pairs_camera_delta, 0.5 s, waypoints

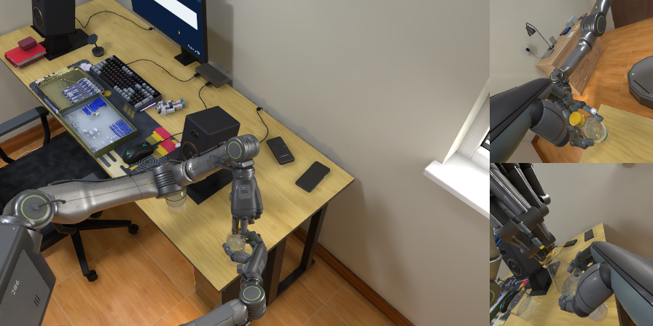R -29 248 1492, -62 -34 71, 76 -48 44, 51, tips 18 19 148, 25 86 149, 5 88 149, -15 89 144, -33 105 130. L -19 185 1409, -3 65 76, -9 -76 64, 25, tips 17 -33 148, 29 -79 149, 6 -73 149, -12 -51 66, -26 -50 60. Camera 1415, 3 -65 -76

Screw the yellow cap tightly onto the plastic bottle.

R: position x=+0 y=+0 z=+0 grip=-15 thumb thumb_x=+0 thumb_y=+38 thumb_z=-10 index index_x=-1 index_y=-21 index_z=-5 middle middle_x=+0 middle_y=-12 middle_z=-3 ring ring_x=+0 ring_y=-5 ring_z=-1 little little_x=+0 little_y=+1 little_z=+0 | L: position x=+0 y=+0 z=+0 rotation rx=+0.0 ry=+0.0 rz=+0.0 grip=+17 thumb thumb_x=+1 thumb_y=+7 thumb_z=+0 index index_x=+0 index_y=-8 index_z=+0 middle middle_x=+1 middle_y=-12 middle_z=+0 ring ring_x=+0 ring_y=+3 ring_z=+9 little little_x=+1 little_y=+3 little_z=+7
